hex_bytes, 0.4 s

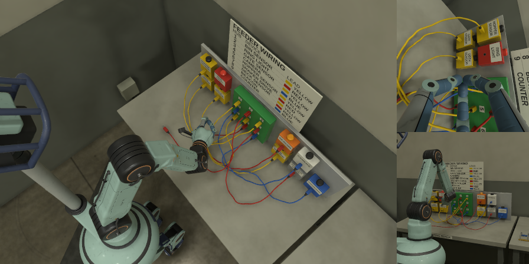R -22 1161 551, 16 44 88, 82 -56 13, 3, tips 0 -10 146, 8 4 146, -8 5 147. Base. Camera 1343, -5 92 40, 100 5 0

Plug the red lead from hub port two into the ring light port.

8AD57786FACB9B36F8F84800800800800800800800800800800800800
